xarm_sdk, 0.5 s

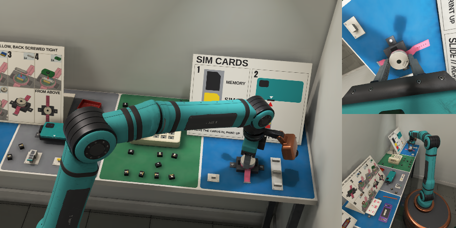R 653 -419 39, 0 0 -100, 98 20 0, 49. Camera -457 -722 1312, 63 35 -69, 50 -87 2
arm.set_servo_cartesian([653.3, -418.6, 38.6, -179.8, 0.1, 101.5])
arm.set_gripper_position(381)

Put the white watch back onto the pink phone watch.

arm.set_servo_cartesian([652.8, -418.1, 37.0, -179.8, 0.0, 77.7])
arm.set_gripper_position(336)
